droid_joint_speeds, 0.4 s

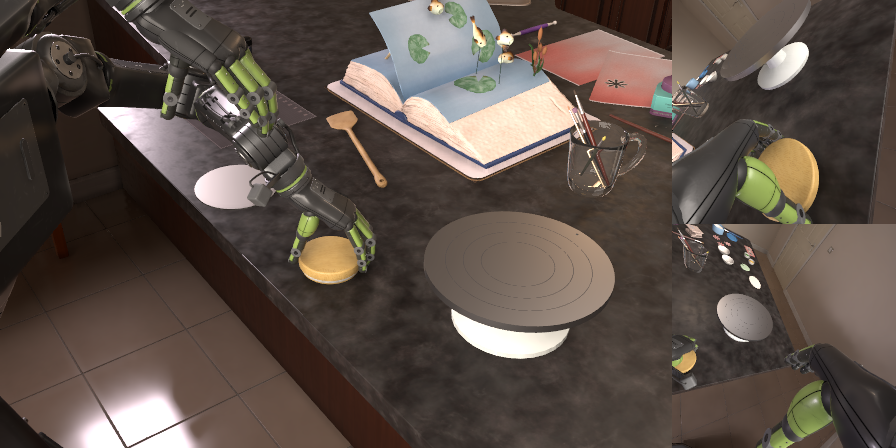R joints 139 12 -89 103 -78 90 -89, 358 47 377, 0 0 -100, 100 0 0, 96, tips 15 -12 123, 21 106 124, 4 106 125, -13 107 122, -28 104 102. L joints 31 60 -43 125 35 -77 56, 440 261 19, -1 0 -100, -100 -5 1, 95, tips 15 11 123, 21 -99 125, 4 -101 126, -13 -98 121, -27 -95 107. Torso joints 475. Camera 644 -732 794, -16 81 -57, 98 18 -1

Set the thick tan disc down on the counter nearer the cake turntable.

[0.00, 0.00, 0.00, 0.00, 0.00, 0.00, 0.00, 0.00, 0.000, 0.000, 0.000, 0.000, 0.000, 0.000, 0.000, 0.000, 0.000, 0.000, 0.000, 0.000, 0.000, 0.000, 0.000, 0.12, -0.02, 0.05, 0.00, 0.10, -0.12, -0.02, 0.16, 0.000, 0.000, 0.000, 0.002, -0.004, 0.000, 0.000, 0.000, 0.000, 0.000, 0.000, 0.000, 0.000, 0.000, 0.000, 0.000]
